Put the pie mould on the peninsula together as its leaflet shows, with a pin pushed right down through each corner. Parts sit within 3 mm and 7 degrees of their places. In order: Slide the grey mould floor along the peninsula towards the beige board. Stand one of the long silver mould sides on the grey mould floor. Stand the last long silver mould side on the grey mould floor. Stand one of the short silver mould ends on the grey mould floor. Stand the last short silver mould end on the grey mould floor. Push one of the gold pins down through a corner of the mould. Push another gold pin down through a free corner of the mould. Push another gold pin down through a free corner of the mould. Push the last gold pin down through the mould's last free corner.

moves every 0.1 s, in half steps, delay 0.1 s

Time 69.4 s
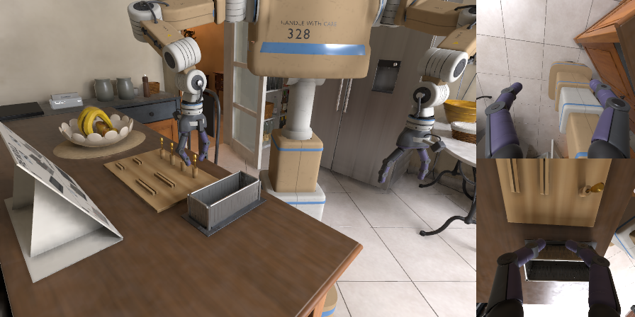C525 R468587438500600500569501573032t500475646i500524647e432491468 L620589416501600500402501481113t500565646i500435647e657489444

R484500602
R488506582502500500500
R491510554
R497508532
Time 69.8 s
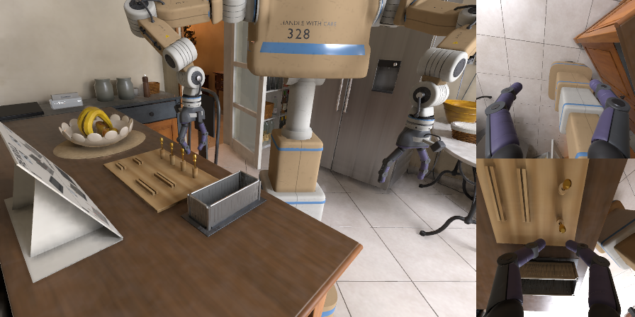C525 R464587459499600499569501573032t500475646i500524647e425487482 L620588416501600500402501481113t500565646i500435647e657489444

R500504516500500500500
hold
R502498504
hold
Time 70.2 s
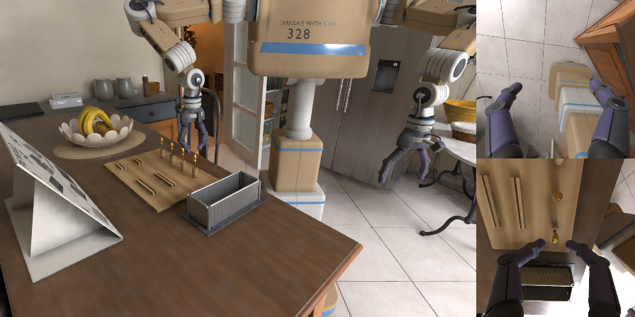C525 R463589463499600500569501573032t500475646i500524647e425487484 L620589416501600500402501481113t500565646i500435647e657489443

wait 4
R502498500
hold
hold
hold
R500508502t500505500i500495500
R500520502
R502526502t500505500i500495500
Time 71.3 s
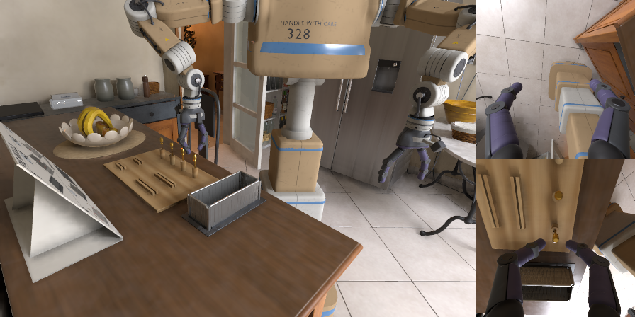C525 R463590463499600500569501573031t500476646i500524647e425488484 L620589416501600500402501481113t500565646i500435647e657489444

R504524500t500505500i500495500
R502516500t500505500i500495500
R502508502t500505500i500495500
R502502502t500505500i500495500
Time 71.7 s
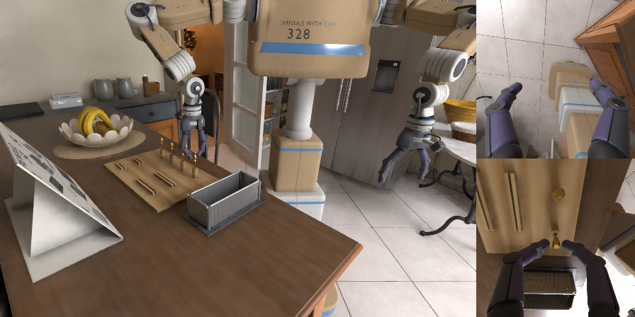C525 R463595462499600500569501573017t500483646i500517647e426490482 L620589416501600500402501481113t500565646i500435647e657489444

Rt500505500i500495500
Rt500505500i500495500
Rt500503499i500494498
Rt500508496i500485493
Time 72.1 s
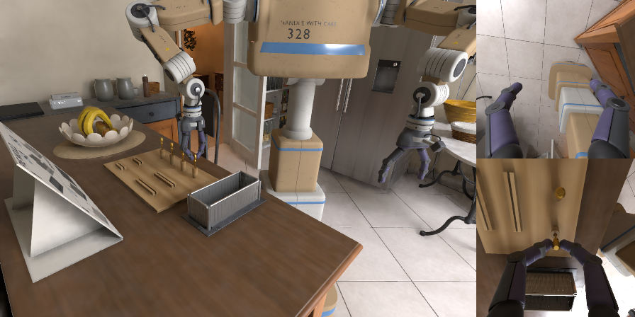C525 R463596462499600500569501573010t500487646i500514647e426491482 L620589416501600500402501481113t500565646i500435647e657489444

Rt500514493i500477488
Rt500515492i500477488
R502494502t500516492i500477488
R502478504i500477489
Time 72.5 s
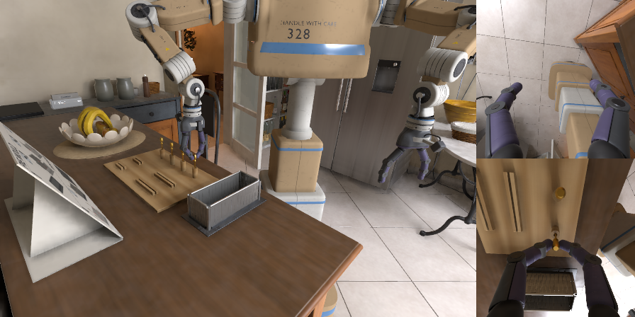C525 R463596462499600500569501573007t500488646i500512646e426491482 L620589416501600500402501481113t500565646i500435647e657489444

R500458504t500515493
R500438502
R500428504500500502500
R500434504
